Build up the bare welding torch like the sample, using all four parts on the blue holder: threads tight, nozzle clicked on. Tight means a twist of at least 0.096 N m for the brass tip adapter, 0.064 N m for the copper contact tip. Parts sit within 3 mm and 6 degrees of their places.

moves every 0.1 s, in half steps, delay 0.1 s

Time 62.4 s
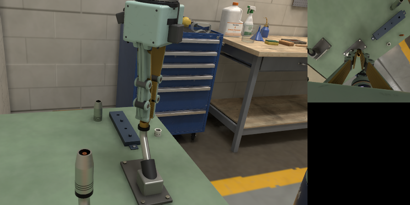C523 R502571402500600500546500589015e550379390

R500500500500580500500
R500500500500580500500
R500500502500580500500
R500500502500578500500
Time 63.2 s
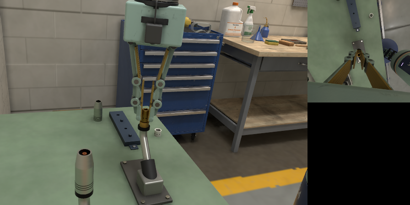C523 R501571402500600501600500491015e550379389

R500500502500580500500
R500500502502580500500
R502500502502578498500
R502500502500580500500
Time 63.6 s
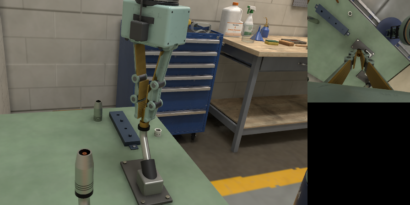C523 R501571402500600500576500435015e550379390

R502502502500580500500
R502502502500578500500
R502502500500578498500
R502502500500580498500
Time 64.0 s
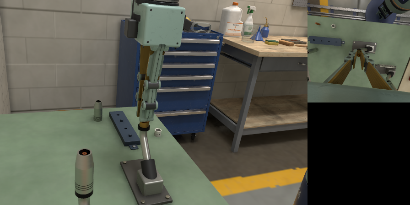C523 R501571402499600500531500405015e550379390

R502502500500580498500
R502502500500580500500
R502502500500580500500
R502502500500580500500
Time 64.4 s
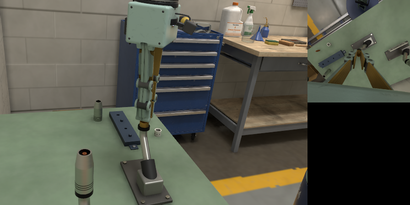C523 R501571402500600500471500404015e550379390

R502502500500580500500
R502502500498578500500
R502502500498578500500
R502502500500580500500
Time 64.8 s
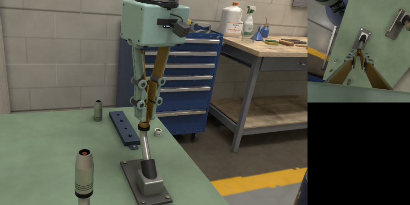C523 R501571402500600500416500445015e550379390

R502502500500580500500
R500502500498578500500
R500502500498580500500
R500502500500580500500
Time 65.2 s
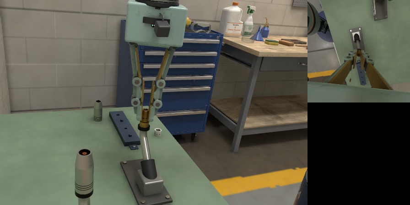C523 R501571402500600500400500504015e550380390

R500502500502578500500
R500502500500578500500
R500502498498580500500
R500502500500580500500
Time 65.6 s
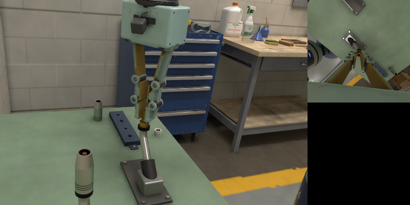C523 R502571402500600500416500554015e550380390

R500502500500580500500
R500502500500580500500
R500502500498578500500
R500502500500570500510
